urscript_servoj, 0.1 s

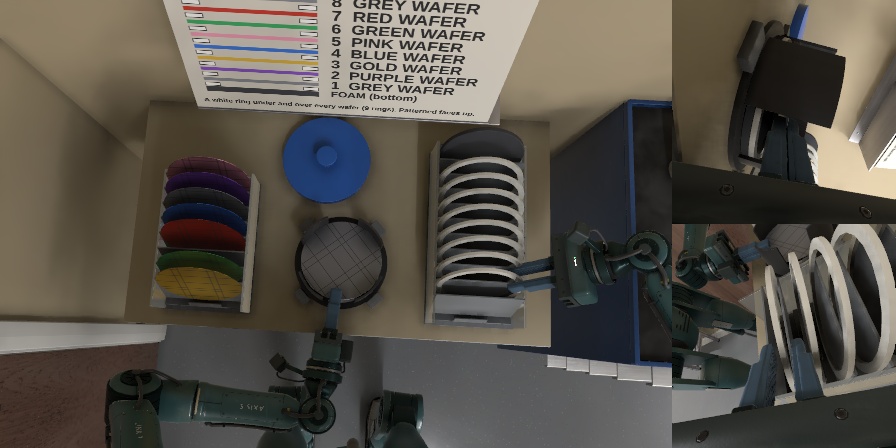R joints 67 69 -85 88 -42 75 -78, 407 -267 960, -18 79 -59, 95 -1 -31, 16. L joints 26 27 -97 113 -58 -87 7, 367 35 881, 98 -10 -15, 15 -1 99, 0. Torso joints 446. Base. Camera 309 29 1957, 17 1 -98, 6 -100 0
servoj([1.1638, 1.2035, -1.4779, 1.5425, -0.7298, 1.3041, -1.3528]) # right
rq_move(218) # right
servoj([0.4596, 0.4713, -1.6889, 1.9665, -1.0160, -1.5168, 0.1173]) # left
rq_move(255) # left
set_torso([0.446])
set_base([0.000, 0.000, 0.0000])

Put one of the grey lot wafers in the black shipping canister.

rq_move(255) # right
rq_move(218) # left
set_base([0.000, 0.000, -0.0001])
